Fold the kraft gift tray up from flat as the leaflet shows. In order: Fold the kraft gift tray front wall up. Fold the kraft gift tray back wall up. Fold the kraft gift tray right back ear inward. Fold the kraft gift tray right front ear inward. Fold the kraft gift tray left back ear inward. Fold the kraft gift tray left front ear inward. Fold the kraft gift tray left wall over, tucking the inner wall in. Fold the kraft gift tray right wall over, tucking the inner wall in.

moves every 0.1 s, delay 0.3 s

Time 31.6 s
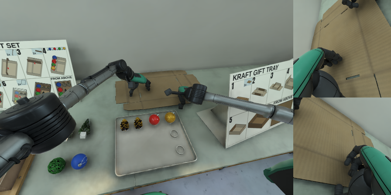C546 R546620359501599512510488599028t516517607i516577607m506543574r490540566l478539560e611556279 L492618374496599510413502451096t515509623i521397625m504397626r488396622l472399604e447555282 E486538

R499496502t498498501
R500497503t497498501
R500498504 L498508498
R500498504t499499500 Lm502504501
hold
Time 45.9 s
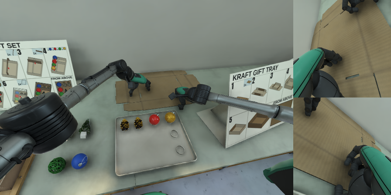C546 R545622360499599512490488599029t516516607i516577607m506543574r490540566l478539560e612555278 L492619374496599510412502452096t515508622i521396625m504396625r488396622l472399604e449555283 E486538

hold
hold
Lm502499501
hold
Rt501502499
hold
hold
R500504505500500500500 Lm502500501
R499504506
L499514499
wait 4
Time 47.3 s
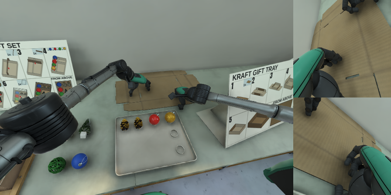C546 R545622360499599511490489599029t516516607i516577607m506543574r490540566l478539560e612555279 L492619375496599510413501451096t515508622i521396625m504396625r488396622l472399604e449555283 E486538

hold
Rt501503499
hold
hold
Rt502503499
hold
hold
hold
hold
Lm502501501
hold
hold
hold
hold
Rt502504498
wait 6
R500502506
R500500506
Rt501503499 Lm501501502
hold
Lt503498501m501501502
Rt501503498
L498515498
L498515498
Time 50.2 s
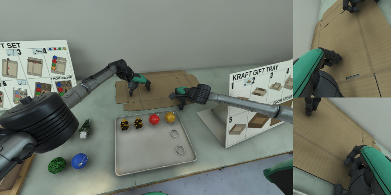C546 R545622360499599512489488599028t517517607i516577607m506543574r490540566l478539560e612555278 L492619375496599511413502452096t515508623i521396625m504397626r488396622l472399604e449555283 E486538

Rt500503498
Lm501500501
hold
R499500506t500502498
R499498506
R499497506
hold
Lm501499501
hold
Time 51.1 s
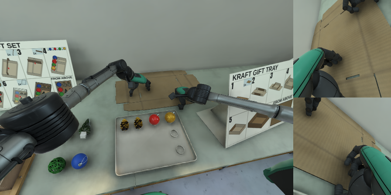C546 R545622360499599512489488599028t516517607i516577607m506543574r490540566l478539560e612555278 L492619375496599511413502452096t515508623i521396625m504397625r488396622l472399604e449555283 E486538

hold
Rt500503497
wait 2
R500498506
R500497506
Rt499502497
R500499506
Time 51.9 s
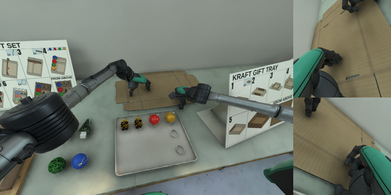C546 R545621360499599512489488599028t516517607i516577607m506543574r490540566l478539560e612555278 L492619375496599510413502452096t515508623i521396625m504397625r488396622l472399604e449555283 E486538

Lm501499501
hold
hold
R500498506
R500497506
Rt499501498
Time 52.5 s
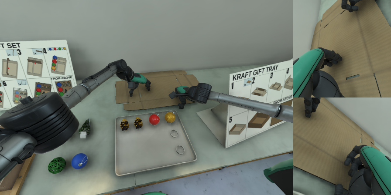C546 R545621360499599512490488599028t516517606i516577607m506543574r490540566l478539560e613555278 L492619375496599510413502452096t515508623i521396625m504396625r488396622l472399604e449555283 E486538

hold
Lm501498501
hold
hold
R500498506
R500497507
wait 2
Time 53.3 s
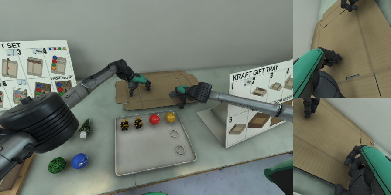C546 R545620360499599512490488599028t516517606i516577607m506543574r490540566l478539560e613554278 L492619375496599510412502452096t516508623i521396625m504396625r488396622l472399604e449555283 E486538

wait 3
R500497507
R500496507
hold
Lm500498500
Rt500499500
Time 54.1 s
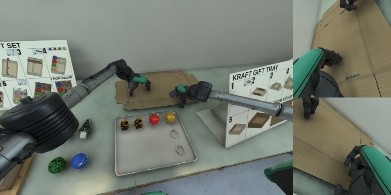C546 R545619360499599512490488599028t516517607i516577607m506543574r490540566l478539560e613554278 L492619375496599510413502452096t515508623i521396625m504396625r488396622l472399604e449555283 E486538

hold
R500501502t501498501 L498514498
Lm500498501
L498513498i501500500
Rt500499500
Lm501498502
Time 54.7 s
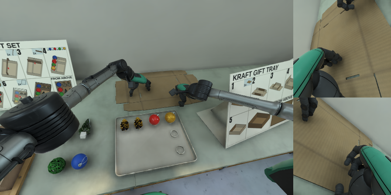C546 R545618361499599512490488599027t516518606i516577607m506543574r490540566l478539560e612554278 L492619374496599510412501452096t516508623i521396625m504396624r488396622l472399604e450555283 E486538

hold
hold
hold
L498514498m500497501
L498516498
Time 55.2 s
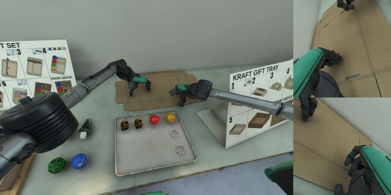C546 R545618361499599512490488599028t516517607i516577607m506543574r490540566l478539560e613554278 L492619374496599510412502452096t516508623i521396625m504396625r488396622l472399604e449555283 E486538

L498518498
hold
L498519498
hold
hold
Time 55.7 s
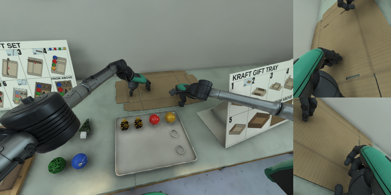C546 R545618361499599512490488599028t516517607i516577607m506543574r490540566l478539560e613554279 L493619375496599511412502452096t516509623i521396625m504397625r488396622l472399604e451555283 E486538

hold
Lm500495501
hold
R501502502
R502503500499502500500
R503504497499503500500
R503504497500503500500 Lm500494501
R502506498500503500500
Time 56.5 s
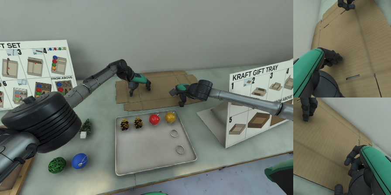C546 R545618360499599512491488599028t516517607i516577607m506543574r490540566l478539560e613554278 L493619375496599511412502452096t516509623i521396625m504397625r488396622l472399604e451554283 E486538

R501508500
R501509502499502500500
R500508503 Lm500493500
R499507503
hold
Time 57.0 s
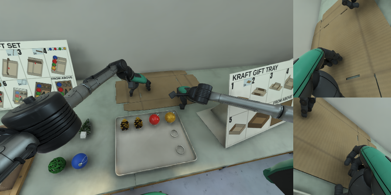C546 R546621358500599512496488599028t516517607i516577607m506543574r490540566l478539560e613554278 L493619375496599511412502452096t516509623i521396625m504397625r488396622l472399604e451554283 E486538

Lm500493500
hold
Lm500492501
hold
R500503503
L498520497
Lm499492500
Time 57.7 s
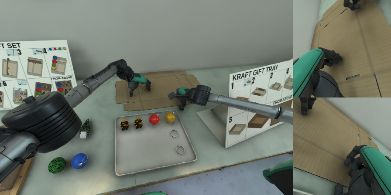C546 R546622358500599512496488599028t516517607i516577607m506543574r490540566l478539560e613555278 L493619375496599511412502452096t516509623i521396625m504397625r488396622l472399604e451554283 E486538

R501504503
R501505503 Lm500491500
R500506504
hold
R500505504
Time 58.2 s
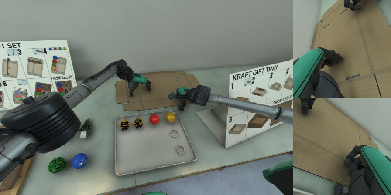C546 R546622358500599512496488599028t516517607i516577607m506543574r490540566l478539560e613555278 L493619375496599511412502452096t515509623i521396625m504397625r488396622l472399604e451555283 E486538

Lm500491499
R500505505
R500505506
R500505506
R500504506 Lm501491500
R500504506 Li499500500
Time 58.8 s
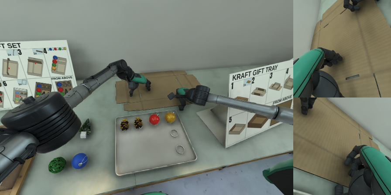C546 R546623359500599512496488599028t516517606i516577607m506543574r490540566l478539560e612556279 L493619375496599511412501452096t515509623i521396625m503396625r488396622l472399604e451554283 E486538

R500504506
Li499501500
R500504505
Li500501500
hold
Li501500501
Rt500501500
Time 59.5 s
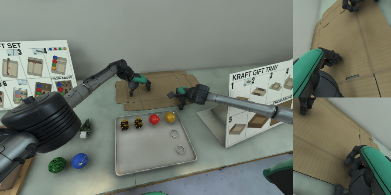C546 R546622360500599512496488599029t516516607i516577607m506543574r490540566l478539560e612556279 L493619375496599511413501452096t515508623i520397624m504396625r488396622l472399604e451554283 E486538

Lm501491501
hold
hold
hold
R500505506 L498520498
R499505508
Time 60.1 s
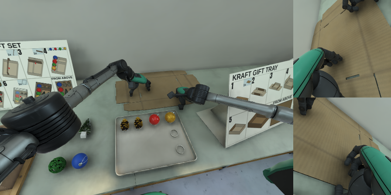C546 R547623359500599512499488599029t516516607i516577607m506543574r490540566l478539560e611556277 L494619376496599511411502454096t515508623i521397625m504396626r488396622l472399604e450555285 E486538

Rt501502499
Lm501491499
hold
hold
Rt502503499
hold
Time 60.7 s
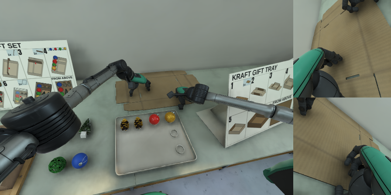C546 R546623360500599511498489599029t515516607i516577607m506543574r490540566l478539560e610557277 L494619376496599511411502454096t515508623i521397625m504396626r488396622l472399604e450555285 E486538

Rt502504499
Lm502493500
Li500499500m502494500
hold
R499504509 Li499500500
Rt503505498 Lm502495500
L498521499
hold
Lm501495500
Lm501496501
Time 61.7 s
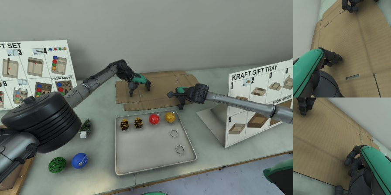C546 R546623360501599511498489599029t516516607i516577607m506543574r490540566l478539560e610557277 L494619376496599511411501454096t515508623i521396625m504395625r488396622l472399604e451555285 E486538

hold
Rt503505497 Li501500500
Rt503506497
Lm502496501
hold
Lm502497501
R498500511
R498497511
R498494511
R498493511 Li500499500m501497501
R498494511
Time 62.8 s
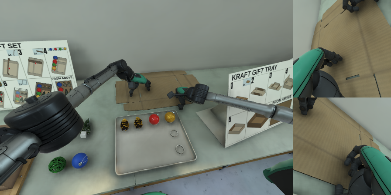C546 R546623360501599511498489599028t516517608i516577607m506543574r490540566l478539560e610556278 L494619376496599511411502454096t515509623i521397625m504395625r488396622l472399604e451554285 E486538

R498495512t502506495
R498494512 Lm501498501
R498494512
hold
R497498511t501506494
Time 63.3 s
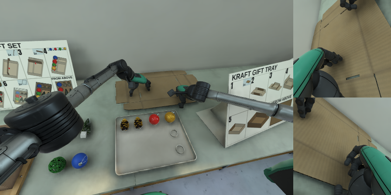C546 R546620360501599511498489599029t517516608i516577607m506543574r490540566l478539560e611555277 L494619376496599511411502454096t515509623i521397625m504395625r488396622l472399604e451554285 E486538

hold
hold
hold
R498498512t501505494
R499496512 Lm501499501
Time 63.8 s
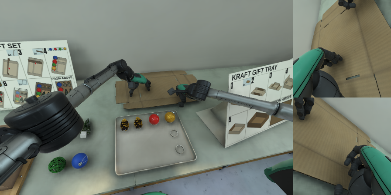C546 R546619360501599511498489599028t516517607i516577607m506543574r490540566l478539560e611555277 L494619376496599511411502454096t515509623i521397625m504396625r488396622l472399604e451554285 E486538

R499495513
R498496514t501504495 Li500498499
R498497514
R498499513 Lm502499501
R498500514t501503496
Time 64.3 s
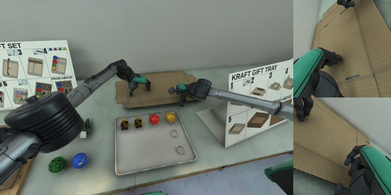C546 R546617361500599511498489599027t517518606i516577607m506543574r490540566l478539560e611555278 L494619376496599511411502454096t515509623i521397625m504395625r488396622l472399604e451554285 E486538

R498500514 L497522498
Rt501502496 Lm502500501
Rt500501496 L497522499
Li501496498m503500501
Rt500501497 Li501496498m503500501
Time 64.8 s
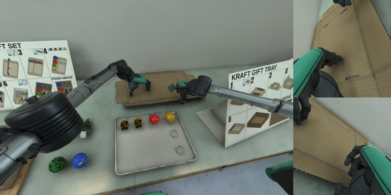C546 R546615362500599511498489599026t517519606i516577607m506543574r490540566l478539560e610554278 L494619376496599511411501454096t514509623i521398625m503395625r488396622l472399604e451555286 E486538

Li501496498
Rt500500497 Li501496498m503501502
Li501495498
Li501494497
Li501494497
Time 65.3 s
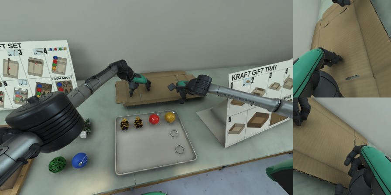C546 R546615362500599511498489599027t516518606i516577607m506543574r490540566l478539560e610555278 L494619376496599511411501454096t514509623i521397625m504395625r488396622l472399604e452554286 E486538

R499503511 Li501494497
R499501511 Li500494497
R499500512 Li500494497
R499500512 Li500494497m503501502
R499500511 Li499500500
R499501511 Li500502501m503501502
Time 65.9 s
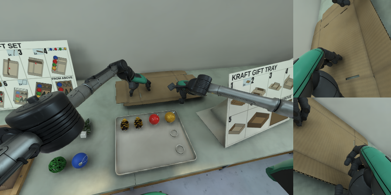C546 R546614362501599511498489599028t516517606i516577607m506543574r490540566l478539560e610555278 L494619376496599511411502454096t515509623i522395624m504396625r488396622l472399604e452554285 E486538

R499501511t500501497 Li500502501
R499501511 Lm502501502
hold
hold
Lm502501502
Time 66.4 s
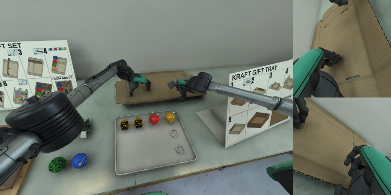C546 R546612364500599511499489599028t516517606i516577607m506543574r490540566l478539560e610554279 L494619376496599511411502454096t515510622i521396625m504396625r488396622l472399604e452554285 E486538

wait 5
R499503510500502500500
R499501513500504500500
R499500514500505500500
R500501514500505500500
R499502514500504500500t501501498
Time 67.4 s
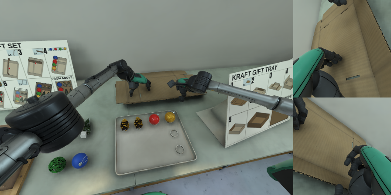C546 R546612364501599511500489599028t516517606i516577607m506543574r490540566l478539560e609555280 L494619376496599511411502454096t515510622i521396625m504396625r488396622l472399604e452554285 E486538

R499503514500504500500
R500504513500504500500
R500505512500504500500t501500498 Lm501501502
R500506510500503500500
hold
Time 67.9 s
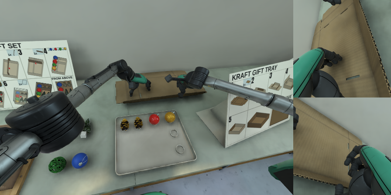C546 R546609368501599511508488599027t516518606i516577607m506543574r490540566l478539560e607556282 L494619376496599511411502454096t515510622i521396625m504396625r488396622l472399604e452554285 E486538

Rt501499499
Rt501498499
hold
Rt501498499
Lm502501502
Rt501498499
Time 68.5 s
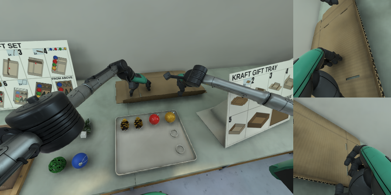C546 R546608369502599512511488599027t516518606i516577607m506543574r490540566l478539560e606556283 L494619376496599511411502454096t515510622i521396625m504396625r488396622l472399604e452554285 E486538

R500508507
R500508508500501500500
R500508510500503500500
R500508512500504500500
R500508512500504500500
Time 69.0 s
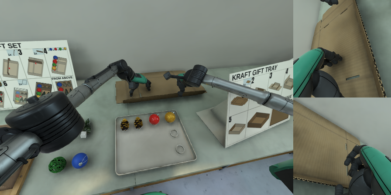C546 R546608369502599512511488599028t516517606i516577607m506543574r490540566l478539560e606556283 L494619376496599511411502454096t515510622i521396625m504396625r488396622l472399604e452554285 E486538

R500509512500504500500t502500498
R499509512500505500500
R499509512500505500500t503499499
R500509511500504500500
R500510510500503500500
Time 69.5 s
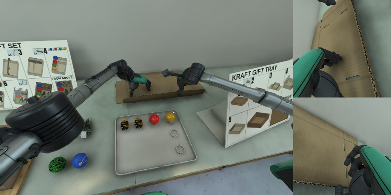C546 R545607372502599512518488598028t515518606i516577607m506543574r490540566l478539560e604558286 L494619376496599511411502454096t515510622i521396625m504396625r488396622l472399604e452554285 E486538

hold
hold
hold
hold
Lm502501501
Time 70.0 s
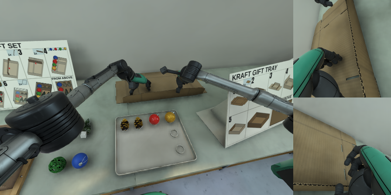C546 R545607374503599512523488597027t516518606i516577607m506543574r490540566l478539560e602559287 L494619376496599511411502454096t515510622i521396625m504396625r488396622l472399604e452554285 E486538

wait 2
R500511507499502500500
R500512510499503500500
R500512511500504499500 L497521498
R500512510500504499500 Li500501500
R500513509499504500500t501497500 Lm502502502
R500513509499504500500
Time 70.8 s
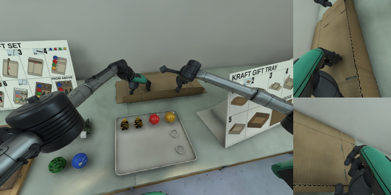C546 R545607375503599511525488596026t516519606i516577607m506543574r490540566l478539560e601559288 L494619376496599511411502454096t515510622i521396625m504396625r488396622l472399604e452554285 E486538

R499513509500503499500
R500513508500503499500
hold
R500512504 Lm501501503
hold
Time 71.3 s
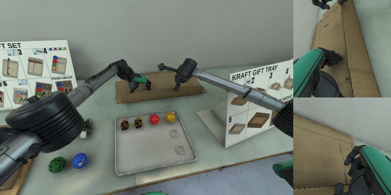C546 R545608379504599511532488594026t516519606i516577607m506543574r490540566l478539560e597560291 L494619376496599511411502454096t515510622i521397625m504396625r488396622l472399604e452554285 E486538

hold
hold
Rt501497500
hold
hold
